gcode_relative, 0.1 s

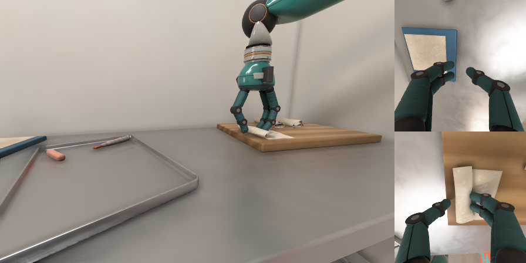R 505 -282 890, 0 -3 -100, -1 -100 3, 35, tips 0 -27 145, 12 26 146, -12 26 146. L 507 308 935, 19 0 -98, -98 1 -19, 21, tips 0 20 145, 12 -19 146, -12 -18 147. Base. Head -18 12. Camera 184 -29 959, 93 -30 -21, -31 -95 0

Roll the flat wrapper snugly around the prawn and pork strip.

T1 G91 G1 X-0.2 Y-0.5 Z-0.5 A0.0 B0.0 C0.0 S34.1
T1 M100 (thumb) 0.0 2.1 0.0
T1 M100 (index) 0.0 -2.5 0.0
T1 M100 (middle) 0.0 -2.0 0.0
T2 G91 G1 X0.0 Y0.0 Z0.0 A0.0 B0.0 C0.0 S21.8
